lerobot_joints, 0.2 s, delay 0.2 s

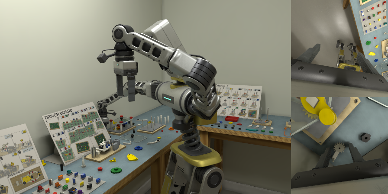R joints 86 85 -128 49 -60 60 132, 261 -708 22, 0 0 -100, -7 100 0, 53. L joints 134 44 -96 86 -59 115 -132, 403 236 462, 0 0 -100, 0 -100 0, 110. Torso joints 447. Base. Camera 697 1112 629, -38 -90 -19, -92 39 -2
{"right_j1.pos": 86.4, "right_j2.pos": 84.9, "right_j3.pos": -127.8, "right_j4.pos": 48.6, "right_j5.pos": -60.2, "right_j6.pos": 60.1, "right_j7.pos": 131.6, "right_grip.pos": 48, "left_j1.pos": 133.8, "left_j2.pos": 43.6, "left_j3.pos": -96.5, "left_j4.pos": 85.7, "left_j5.pos": -58.7, "left_j6.pos": 115.4, "left_j7.pos": -132.5, "left_grip.pos": 100, "t1.pos": 447.1, "forward.pos": 0.0, "left.pos": 0.0, "turn_left.pos": 0.0}

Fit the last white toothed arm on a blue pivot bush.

{"right_j1.pos": 84.9, "right_j2.pos": 84.1, "right_j3.pos": -128.2, "right_j4.pos": 47.7, "right_j5.pos": -58.3, "right_j6.pos": 59.1, "right_j7.pos": 130.8, "right_grip.pos": 48, "left_j1.pos": 133.8, "left_j2.pos": 43.6, "left_j3.pos": -96.5, "left_j4.pos": 85.7, "left_j5.pos": -58.7, "left_j6.pos": 115.4, "left_j7.pos": -132.5, "left_grip.pos": 100, "t1.pos": 447.1, "forward.pos": -0.2, "left.pos": 0.0, "turn_left.pos": 0.0}
